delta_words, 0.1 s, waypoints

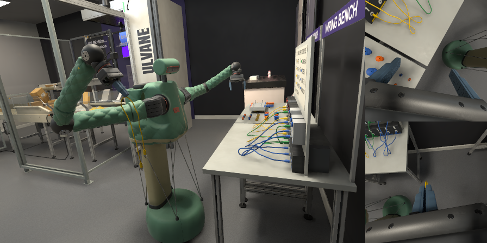R -252 73 876, 56 82 -14, -24 0 -97, 3. L 469 208 1839, -5 91 -42, -99 0 12, 110. Base. Camera 1374, -2 24 97, 100 10 0

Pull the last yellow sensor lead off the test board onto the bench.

R left 1 up 1 near 1 tipaway 0 close 3 L left 1 up 1 near 1 open 1 B500500500
